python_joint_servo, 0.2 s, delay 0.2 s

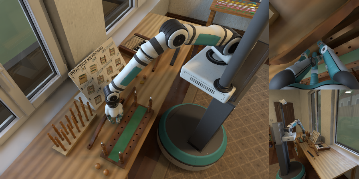R joints -65 64 74 0 43 -133, 325 582 38, 0 0 -100, -95 -32 0, 35, tips 0 26 130, 25 -4 155, 14 20 155, -13 22 155, -26 -1 155. Torso joints 672. Base. Camera -159 909 1017, 44 -45 -77, -71 -70 0
arm.servo_j([-1.141, 1.109, 1.286, 0.006, 0.745, -2.328])
arm.gripper.move(0.035)
arm.move_thumb(0.000, 0.026, 0.130)
arm.move_index(0.025, -0.004, 0.155)
arm.move_middle(0.014, 0.020, 0.155)
arm.move_ring(-0.013, 0.022, 0.155)
arm.move_little(-0.026, -0.001, 0.155)
torso.move(0.672)
base.move(0.000, 0.000, 0.000)

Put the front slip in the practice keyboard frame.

arm.servo_j([-1.087, 1.034, 1.445, 0.004, 0.666, -2.381])
arm.gripper.move(0.034)
arm.move_index(0.026, -0.004, 0.155)
arm.move_ring(-0.012, 0.022, 0.155)
